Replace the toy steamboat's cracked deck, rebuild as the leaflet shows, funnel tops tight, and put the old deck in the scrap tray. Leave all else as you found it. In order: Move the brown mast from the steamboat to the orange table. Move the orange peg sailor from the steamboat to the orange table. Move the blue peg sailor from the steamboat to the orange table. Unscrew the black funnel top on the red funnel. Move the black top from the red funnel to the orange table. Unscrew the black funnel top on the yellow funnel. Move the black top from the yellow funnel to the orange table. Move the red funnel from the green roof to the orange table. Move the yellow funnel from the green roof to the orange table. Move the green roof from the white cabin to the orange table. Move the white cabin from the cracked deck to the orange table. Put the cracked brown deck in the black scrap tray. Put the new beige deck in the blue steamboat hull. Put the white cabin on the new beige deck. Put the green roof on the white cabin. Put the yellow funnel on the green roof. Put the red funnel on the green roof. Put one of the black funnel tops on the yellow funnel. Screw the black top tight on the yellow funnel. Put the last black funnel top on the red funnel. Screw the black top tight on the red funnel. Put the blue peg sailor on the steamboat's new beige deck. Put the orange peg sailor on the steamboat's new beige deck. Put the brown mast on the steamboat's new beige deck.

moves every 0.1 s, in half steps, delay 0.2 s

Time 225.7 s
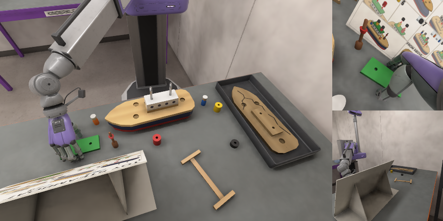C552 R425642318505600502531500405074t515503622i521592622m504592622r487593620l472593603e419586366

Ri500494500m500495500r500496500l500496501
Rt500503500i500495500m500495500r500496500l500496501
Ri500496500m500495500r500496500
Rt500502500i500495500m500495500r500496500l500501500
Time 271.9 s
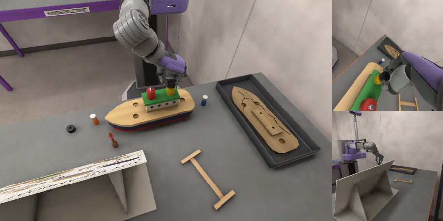C552 R506602359500600500600500509022t514527622i524564623m507564623r492529564l483531556e478551381

R496500499498618500500
R496500499498618500500
R496500501498618502500
R496500501498618502500
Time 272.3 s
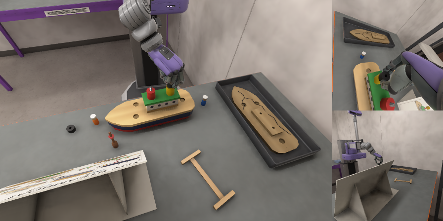C552 R505602359500600501575501434022t515527622i524564623m507564622r492529564l483531556e482551401

R498500502498618502500
R498500502498618502500
R498500502497616504500
R496500501499616504500
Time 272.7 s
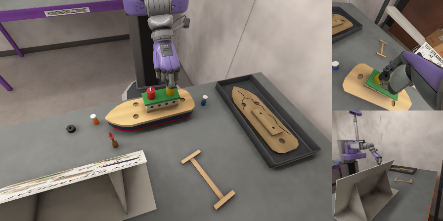C552 R505602359501600501503501400022t515527622i524564623m507564622r492529564l483531556e497551411

R495500503499618504500
R497500504500618502500
R497500504502618502500
R497500504502618502500
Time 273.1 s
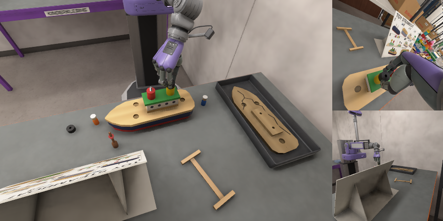C552 R505602359501600500430501428022t515527622i524564623m507564622r492529564l483531556e514551404

R497500504504618503500
R499500504504618503500
R500500502504610501500t503511497i498493499m500496499
R498498502504576501500t501504499i499498499m500499499r500500499
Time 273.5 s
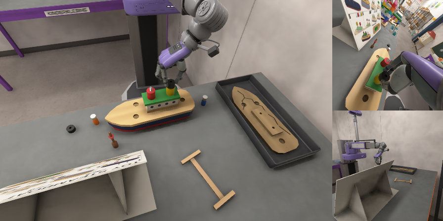C552 R505602360501600499400501501022t515527622i524564623m507564622r492529564l483531556e523551384

R498498502504536501500t500499500i500501500m500501500r500500501
R498500502502506500500r499500500
R498500502502486500500t501500500i500501500m500501500r500500499
R500498502500458500500t501499500i500501500m500501500r500500499
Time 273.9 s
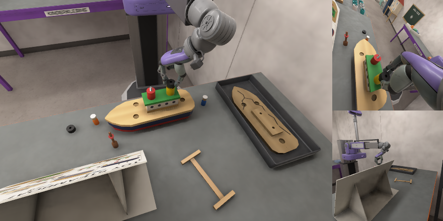C552 R505602360500600500410500544025t514525622i524564623m507565622r493529564l483531556e523552375

R500498502500432500500t500497500i500503500m500503500
R500498502500406500500t500494500i500508500m500507500r500500503l500499504
R498498502500390500500i500508500m500507500l500500504
R497498504500380500500t500498500i500506499r499501509l500500507
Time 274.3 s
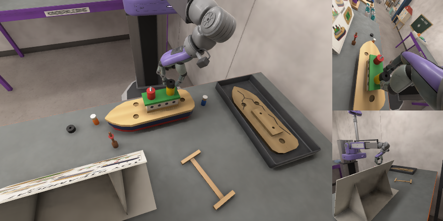C552 R505603360500600500401500513029t515523622i524567623m507567622r493529564l483531557e523552386

R497498504498378500500t500501500i500502499l500500507
R500498502498378500500t500502500r499501505l500501508
R500498502498378500500r500501503l500501506
R500498502498378498500r500501503l500502505
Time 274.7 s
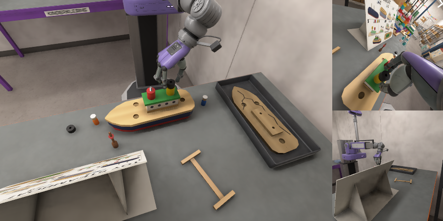C552 R505603360500600501422501437038t515520622i524573623m507573623r492530573l482531564e513552405

R497498504498380498500r500501503l500501502
R496496501496380497500l500501502
R496496499496380497500l500500502
R496496499499378496500
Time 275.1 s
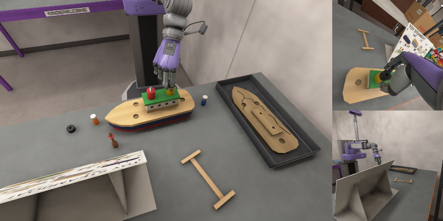C552 R505603360499600502495502400037t515521622i524573623m507573623r492531577l482532569e495551411

R498498500499378496500
R498498498499378496500
R500498498501380496500
R500496500502378498500
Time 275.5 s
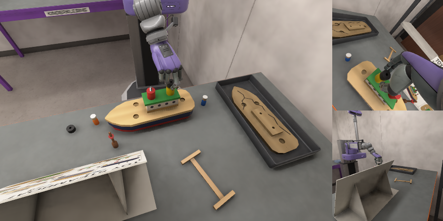C552 R505603360499600500570501429037t515521622i524573623m507573623r492531578l482532570e480552400

R500496500502378498500t500502500i500499500m499499500
R498498500502378498500t500506500i500496500m499496500
R498498500502378498500
R498498500502378498500t500505500i500496500m500496500
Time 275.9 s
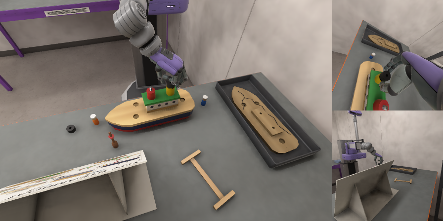C552 R505603359499600499600501503036t515522622i524573623m506573623r492531578l482532570e478551378

R500496500504386501500t500505500i500496500m500496500
R502496500504424501500t500504500i500496500m500496500
Rt500499500i500496500m500496500
Rt500499499i500498500m500496500
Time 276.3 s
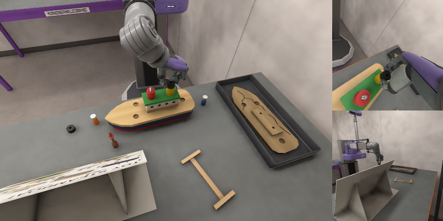C552 R505603359500600499568501573025t515527622i524568623m506568623r492531578l482532570e487552361

Rt500505499m500499500
Rt501512497i499497499m500498499r500499497l501500498
R498498502500524500500t501517496i499494499m500496498r500499496l502499496
R498498502500566500500t502516495m500495497r500499496
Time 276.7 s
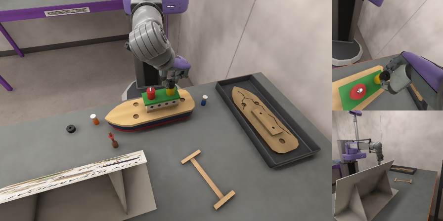C552 R505603359500600500563500578024t515527622i524566623m506565623r492531578l482532570e488552361

R498498502500602500500i499493499m500494498r500499496l502499496
R499498504498616500500r500499496l502499496
R499498504498618498500i499492498r500499496
R500498502498618498500r500499496l501499496
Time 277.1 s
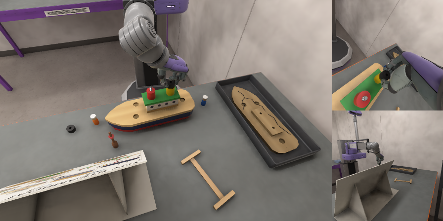C552 R505603359499600501592501539021t515530622i524567623m506566622r492530574l483531565e479552372

R498498502498618500500r500499496
R500498502498620500500
R500498502498620500500r500499496l500500498
R500498502498618500500
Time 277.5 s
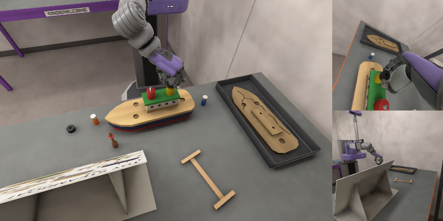C552 R505603359499600501592501460021t515529622i524566623m506565623r492529570l484529561e478552394

R500498502498618502500r500500496
R500498502496618501500l501501499
R500498502496618501500
R500498502498618502500t503514496r499500497l501501499
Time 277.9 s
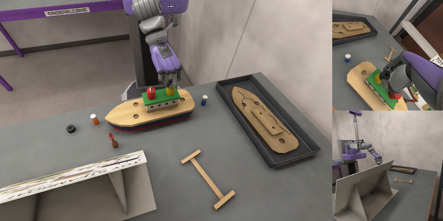C552 R505603359500600502534502406021t515529622i524566623m506565623r492528567l483530559e490551409

R500498500498620502500
R500498500497620504500
R498498500499620504500
R498498498500620502500
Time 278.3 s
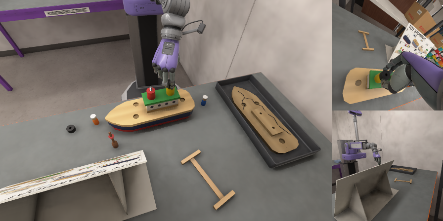C552 R505603360501600501456501410021t515529622i524566623m506565623r492528565l483530557e508552409

R498498498500620502500
R498500500502620502500
R498500500502618502500
R498498500502618500500
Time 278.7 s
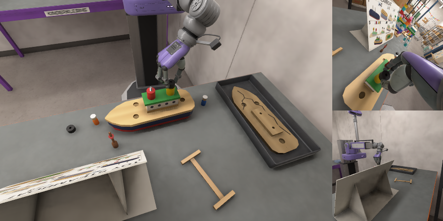C552 R505603360501600499404501471021t515529622i524565623m506564622r492528565l483530557e522552393

R496498499502596500500t502508498i499497499m500498499l500501500
R496498499504556501500t500499500i500499500m500499500r500500501l500500501
Ri500501500m500501500r500500501l500500501
R496498501502496500500r500500501l501500500
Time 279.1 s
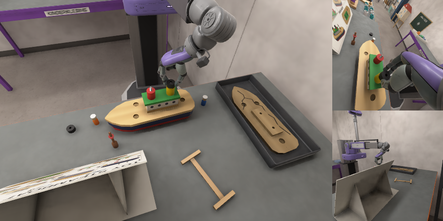C552 R505603360500600499408501540022t514528622i524566623m506565622r492528565l483531557e523552375

R498500500500472500500t501500500i500502500m500501500r500500499
R498500500500446500500t501500500m500502500
R498498502500418500500t501495500i500505500m500505500r500500499l500500501
R497498504500398500500t501493499i500506500m500508500r500500503l500499505
